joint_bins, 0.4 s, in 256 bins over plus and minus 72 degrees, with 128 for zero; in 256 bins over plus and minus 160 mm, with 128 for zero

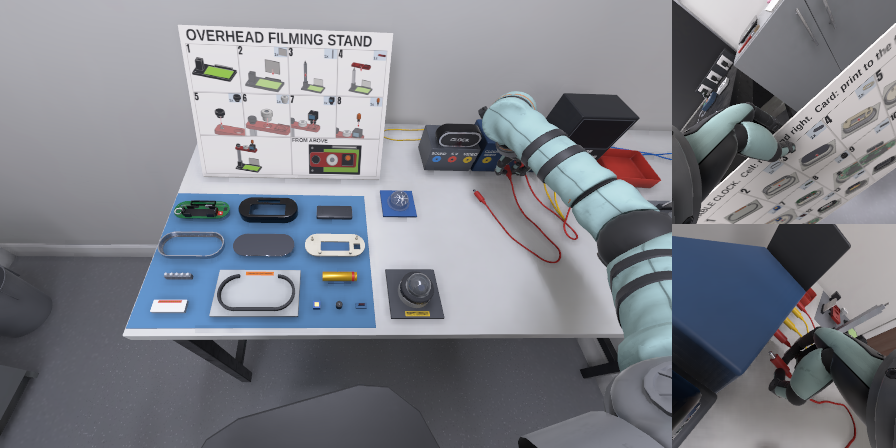R joints 45 59 -26 69 72 -125 152, 529 -556 831, 7 -2 -100, -23 -97 0, 2, tips 15 29 90, 16 48 91, 5 38 52. L joints -66 16 47 106 55 -47 56, -128 631 768, 0 -1 -100, 0 -100 1, 0, tips 13 -38 103, 17 -48 105, 4 -48 105. Torso joints 209. Base. Head -14 46. Camera 153 -20 1320, 55 -17 -82, -24 -97 4

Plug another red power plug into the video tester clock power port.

135 124 126 115 126 129 121 0 128 128 128 128 128 128 128 128 128 128 128 128 128 128 128 128 0 128 128 128 128 128 128 128 128 128 128 128 128 128 128 128
